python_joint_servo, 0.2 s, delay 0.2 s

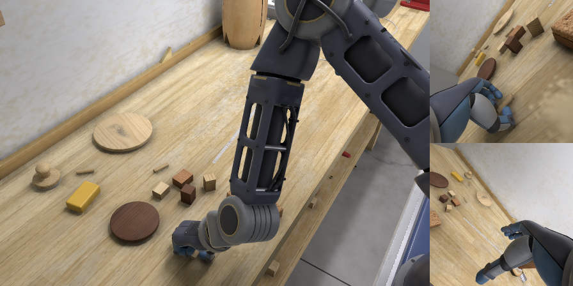R joints -22 -5 -29 142 22 6 -29, 558 -161 269, 0 0 -100, 100 0 0, 81, tips 13 -10 103, 18 89 104, 3 90 105, -11 90 102. L joints -24 60 -38 136 154 53 -137, 605 191 -2, 0 0 -100, -100 -9 0, 12, tips 14 -22 90, 14 -57 91, 5 -36 62, -9 -34 56. Torso joints 626. Camera 336 538 667, 41 -63 -66, -83 -56 2
right.servo_j([-0.377, -0.085, -0.505, 2.471, 0.378, 0.113, -0.501])
right.gripper.move(0.081)
right.move_thumb(0.013, -0.010, 0.103)
right.move_index(0.018, 0.089, 0.104)
right.move_middle(0.003, 0.090, 0.105)
right.move_ring(-0.011, 0.090, 0.102)
left.servo_j([-0.420, 1.054, -0.656, 2.374, 2.693, 0.920, -2.398])
left.gripper.move(0.012)
left.move_thumb(0.014, -0.022, 0.090)
left.move_index(0.014, -0.057, 0.091)
left.move_middle(0.005, -0.036, 0.062)
left.move_ring(-0.009, -0.034, 0.056)
torso.move(0.626)

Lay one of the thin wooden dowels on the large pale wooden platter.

right.servo_j([-0.375, -0.086, -0.504, 2.471, 0.376, 0.114, -0.500])
left.servo_j([-0.421, 1.055, -0.656, 2.374, 2.693, 0.919, -2.397])
left.gripper.move(0.005)
left.move_thumb(0.014, -0.027, 0.091)
left.move_index(0.014, -0.052, 0.092)
